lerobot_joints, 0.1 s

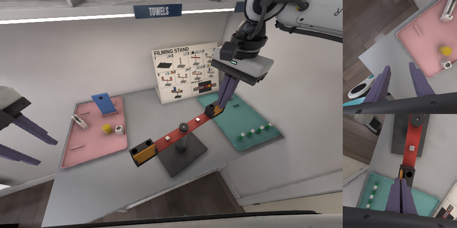R joints 113 43 -95 105 -73 97 -60, 433 -194 1083, 2 -4 -100, 85 53 0, 2. L joints 97 84 -74 131 -73 107 -51, 300 340 1057, 0 0 -100, 98 -19 0, 45. Torso joints 386. Base. Head -3 48. Camera 149 -4 1354, 67 -3 -74, -5 -100 0
{"right_j1.pos": 112.9, "right_j2.pos": 43.1, "right_j3.pos": -94.8, "right_j4.pos": 105.1, "right_j5.pos": -73.2, "right_j6.pos": 97.5, "right_j7.pos": -59.8, "right_grip.pos": 2, "left_j1.pos": 97.5, "left_j2.pos": 83.7, "left_j3.pos": -74.1, "left_j4.pos": 131.2, "left_j5.pos": -73.5, "left_j6.pos": 106.8, "left_j7.pos": -50.6, "left_grip.pos": 36, "t1.pos": 386.4, "forward.pos": 0.0, "left.pos": 0.0, "turn_left.pos": 0.0, "pan.pos": -2.9, "tilt.pos": 48.0}

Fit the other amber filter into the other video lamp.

{"right_j1.pos": 112.8, "right_j2.pos": 43.3, "right_j3.pos": -94.8, "right_j4.pos": 105.4, "right_j5.pos": -73.2, "right_j6.pos": 97.3, "right_j7.pos": -59.8, "right_grip.pos": 2, "left_j1.pos": 97.5, "left_j2.pos": 83.7, "left_j3.pos": -74.0, "left_j4.pos": 131.2, "left_j5.pos": -73.4, "left_j6.pos": 106.8, "left_j7.pos": -50.6, "left_grip.pos": 36, "t1.pos": 386.3, "forward.pos": 0.0, "left.pos": 0.0, "turn_left.pos": 0.0, "pan.pos": -3.0, "tilt.pos": 48.0}
